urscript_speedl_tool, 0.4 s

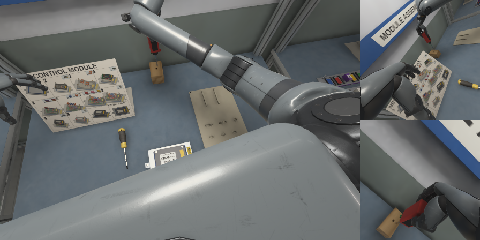R -127 477 616, 3 100 2, -27 -1 96, 36, tips 17 20 124, 26 72 125, 6 73 124, -14 66 120. L -460 415 239, 0 100 0, -34 0 -94, 96, tips 17 16 120, 29 -109 121, 6 -110 123, -18 -110 119. Base. Head -20 66. Camera 1637, 0 92 40, 100 0 0

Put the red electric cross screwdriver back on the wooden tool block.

speedl(in_tool([0.014, 0.039, 0.025, 0.00, 0.00, 0.00]), a=5) # right
rq_move(200) # right
set_thumb([-0.003, 0.000, 0.000]) # right
set_index([0.000, 0.000, 0.000]) # right
set_middle([0.000, 0.000, 0.000]) # right
set_ring([0.000, 0.000, 0.000]) # right
speedl(in_tool([0.000, 0.000, 0.000, 0.00, 0.00, 0.00]), a=5) # left
rq_move(0) # left
set_thumb([0.000, 0.000, 0.000]) # left
set_index([0.000, 0.000, 0.000]) # left
set_middle([0.000, 0.000, 0.000]) # left
set_ring([0.000, 0.000, 0.000]) # left
set_base([0.000, 0.000, 0.000])
set_head([0.00, 0.00])
